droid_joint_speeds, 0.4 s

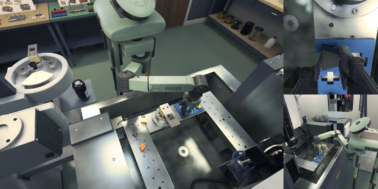R joints 42 117 -78 103 -62 94 155, 666 122 52, 0 0 -100, -100 1 0, 28. Torso joints 619. Base. Camera 965 -320 814, -54 25 -80, 39 92 3

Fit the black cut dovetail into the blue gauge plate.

[0.00, -0.02, -0.03, 0.04, -0.02, -0.03, 0.02, 0.85, 0.000, 0.000, 0.000, 0.000]
